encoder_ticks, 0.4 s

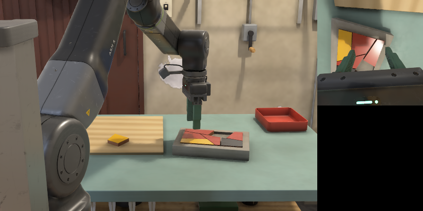R joints 21 53 64 0 63 60, 607 -280 70, 0 0 -100, 99 15 0, 68. Torso joints 481. Base. Camera -498 -186 436, 96 1 -28, 0 -100 -1
2287,2647,2777,2048,2770,2735,68,481,0,0,2048

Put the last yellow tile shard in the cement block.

2255,2627,2813,2047,2756,2578,68,480,0,0,2048
